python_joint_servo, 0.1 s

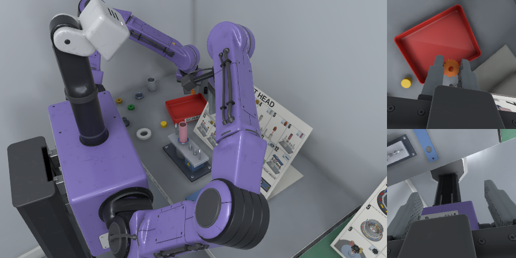R joints 152 37 75 103 9 -129 112, 341 -109 443, 0 0 -100, 0 -100 0, 94. L joints 156 55 13 119 -70 -74 116, 480 388 145, 23 27 -93, 77 -64 0, 25. Torso joints 823. Base. Camera 24 -637 1014, 29 65 -70, 91 -41 0
right.servo_j([2.656, 0.637, 1.311, 1.797, 0.160, -2.246, 1.953])
right.gripper.move(0.094)
left.servo_j([2.719, 0.959, 0.222, 2.070, -1.223, -1.289, 2.029])
left.gripper.move(0.025)
torso.move(0.823)
base.move(0.000, 0.000, 0.000)

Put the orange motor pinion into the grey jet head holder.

right.servo_j([2.655, 0.639, 1.311, 1.799, 0.158, -2.244, 1.952])
left.servo_j([2.739, 0.778, 0.313, 2.183, -1.056, -1.321, 2.300])
left.gripper.move(0.000)
